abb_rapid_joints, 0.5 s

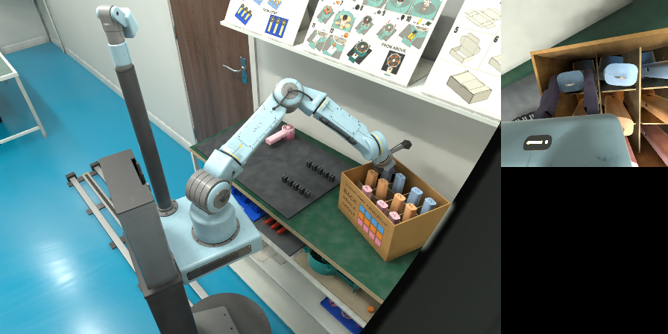R joints -21 61 -58 94 87 54 85, 718 -122 161, 60 0 -80, -2 -100 -2, 35. Torso joints 587. Base. Camera -178 -881 1085, 32 71 -63, 89 -46 -7
MoveAbsJ [-20.8,60.8,-57.8,93.8,86.8,54.3,85.1], vmax, fine, tool0;
g_MoveTo 34.9;
Set_torso [587.5];
Set_base [0.0,0.0,0.0];

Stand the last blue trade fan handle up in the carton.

MoveAbsJ [-18.9,60.6,-56.1,92.9,86.1,56.4,80.7], vmax, fine, tool0;
g_MoveTo 0.3;
